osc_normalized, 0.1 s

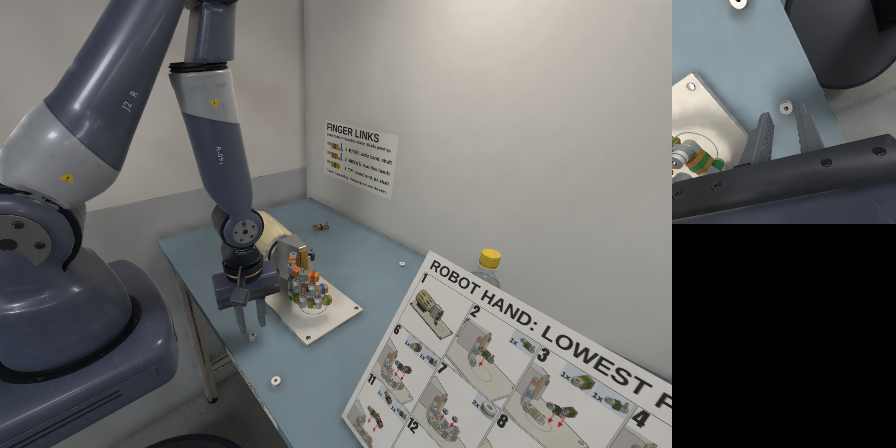R 304 -35 46, 1 0 -100, -97 24 -1, 27. Base. Camera 121 -472 500, 60 66 -46, 75 -66 3

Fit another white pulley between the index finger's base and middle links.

[0.001, 0.004, -0.041, 0.000, 0.000, 0.000, 0.51, 0.000, 0.000, 0.000]
